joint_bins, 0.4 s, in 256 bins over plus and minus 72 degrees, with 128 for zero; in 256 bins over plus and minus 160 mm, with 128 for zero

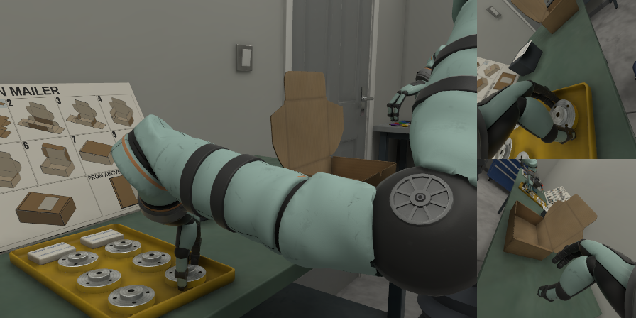R joints 15 61 6 89 132 -97 -30, 438 -398 167, 9 19 -98, 45 87 21, 44, tips 13 11 105, 18 68 105, 4 67 105. L joints -6 42 14 102 100 -90 -27, 351 405 16, 0 0 -100, -66 75 0, 48, tips 13 -8 105, 18 -69 105, 3 -69 105. Torso joints 320. Base. Camera -114 760 276, 70 -69 -18, -70 -71 0

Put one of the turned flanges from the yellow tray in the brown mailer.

128 128 128 128 128 128 128 139 128 128 128 128 128 128 128 128 128 128 130 128 131 130 127 131 106 128 128 128 128 128 128 128 128 128 128 128 128 128
